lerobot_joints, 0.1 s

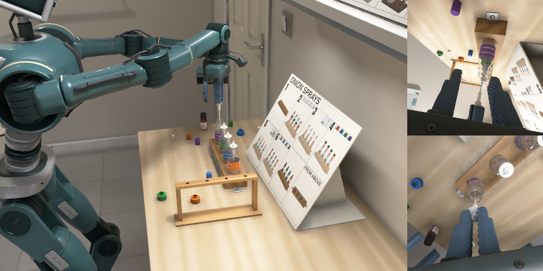R joints 97 -4 -91 46 -84 94 -100, 563 26 1041, 0 0 -100, -50 -87 0, 9. L joints 80 35 -84 54 -42 82 -90, 563 148 998, -18 -79 -58, 97 -22 0, 34. Torso joints 413. Base. Camera 301 -1313 1575, 14 89 -44, 98 -17 -4
{"right_j1.pos": 97.1, "right_j2.pos": -3.7, "right_j3.pos": -91.0, "right_j4.pos": 45.9, "right_j5.pos": -83.6, "right_j6.pos": 94.1, "right_j7.pos": -100.2, "right_grip.pos": 8, "left_j1.pos": 80.1, "left_j2.pos": 35.0, "left_j3.pos": -84.0, "left_j4.pos": 54.2, "left_j5.pos": -42.2, "left_j6.pos": 82.5, "left_j7.pos": -90.1, "left_grip.pos": 31, "t1.pos": 413.4, "forward.pos": 0.0, "left.pos": 0.0, "turn_left.pos": 0.0}

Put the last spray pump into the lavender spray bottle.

{"right_j1.pos": 94.1, "right_j2.pos": -3.0, "right_j3.pos": -92.3, "right_j4.pos": 47.5, "right_j5.pos": -85.1, "right_j6.pos": 91.0, "right_j7.pos": -99.5, "right_grip.pos": 0, "left_j1.pos": 80.1, "left_j2.pos": 35.0, "left_j3.pos": -84.0, "left_j4.pos": 54.2, "left_j5.pos": -42.2, "left_j6.pos": 82.5, "left_j7.pos": -90.1, "left_grip.pos": 31, "t1.pos": 413.5, "forward.pos": 0.0, "left.pos": 0.2, "turn_left.pos": 0.0}
